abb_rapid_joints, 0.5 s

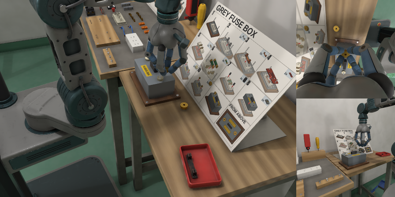R joints 55 -57 -11 111 2 81 -131, 427 -133 138, 0 0 -100, -66 75 0, 19, tips 0 -19 156, 19 0 156, 0 19 156, -19 0 157. Torso joints 455. Base. Camera 29 -737 633, 37 66 -65, 87 -49 0
MoveAbsJ [55.2,-56.7,-11.2,110.6,1.5,80.6,-131.1], vmax, fine, tool0;
g_MoveTo 18.9;
Set_thumb [0.0,-18.7,156.3];
Set_index [18.6,0.0,156.3];
Set_middle [0.0,19.2,156.3];
Set_ring [-19.2,0.0,157.0];
Set_torso [455.2];
Set_base [0.0,0.0,0.0];

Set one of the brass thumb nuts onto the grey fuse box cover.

MoveAbsJ [55.0,-60.7,-11.3,114.5,-0.7,76.8,-144.0], vmax, fine, tool0;
g_MoveTo 3.9;
Set_thumb [0.0,-10.7,152.2];
Set_index [6.0,0.0,149.9];
Set_middle [0.0,7.7,150.6];
Set_ring [-5.5,0.0,150.1];
